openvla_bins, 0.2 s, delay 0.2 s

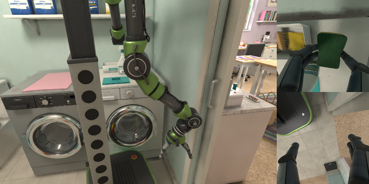R 191 326 763, 9 91 40, 100 -8 -5, 126, tips 0 -75 146, 12 74 147, -12 74 147. L -85 -362 1541, -6 87 49, 100 4 4, 50, tips 0 51 145, 12 -17 147, -12 -16 148. Base. Camera 1282, -2 -91 -41

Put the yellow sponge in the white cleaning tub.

128 128 128 128 128 128 255 128 128 128 128 128 128 128 128 128 108 129 125 128 125 125 68 128 129 128 128 130 128 128 130 128 128 128 128
